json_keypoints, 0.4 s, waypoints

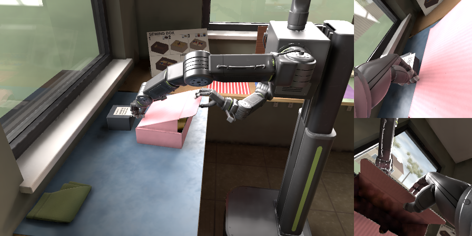R 401 -6 167, 95 -3 -31, 31 -1 95, 30, tips 13 14 105, 17 55 105, 4 56 105, -11 58 102, -23 62 92. L 648 45 93, 5 -7 -100, -63 78 -9, 0, tips 11 -55 96, 17 -34 102, 3 -39 102, -10 -42 102, -23 -44 91. Base. Camera 295 1093 753, 15 -84 -52, -98 -17 -1
{"right": {"points": [287.2, -3.0, 204.3, 393.5, -6.0, 143.5, 408.9, -6.4, 190.5], "thumb": [12.9, 13.6, 104.8], "index": [17.5, 55.5, 105.4], "middle": [3.6, 56.0, 105.4], "ring": [-10.7, 57.8, 102.5], "little": [-22.8, 62.1, 91.7]}, "left": {"points": [641.4, 52.6, 212.9, 641.7, 52.4, 92.4, 654.2, 36.9, 94.2], "thumb": [10.6, -55.4, 95.7], "index": [17.0, -34.3, 102.3], "middle": [2.8, -39.3, 102.0], "ring": [-10.5, -42.1, 102.4], "little": [-23.2, -44.2, 91.4]}, "base": [0.0, 0.0, 0.000]}

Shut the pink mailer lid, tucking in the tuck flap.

{"right": {"points": [287.7, -2.8, 204.1, 396.6, -5.9, 151.1, 406.8, -6.2, 182.4], "thumb": [12.9, 23.5, 104.9], "index": [17.5, 46.9, 105.4], "middle": [3.6, 47.9, 105.4], "ring": [-10.7, 48.1, 102.5], "little": [-22.7, 53.6, 91.7]}, "left": {"points": [641.1, 52.9, 209.3, 641.3, 52.9, 88.9, 653.8, 37.4, 90.5], "thumb": [16.9, -69.5, 85.5], "index": [15.4, -22.0, 95.0], "middle": [4.0, -36.1, 100.3], "ring": [-10.5, -42.2, 102.5], "little": [-23.3, -44.1, 91.4]}, "base": [-0.2, -0.1, 0.000]}
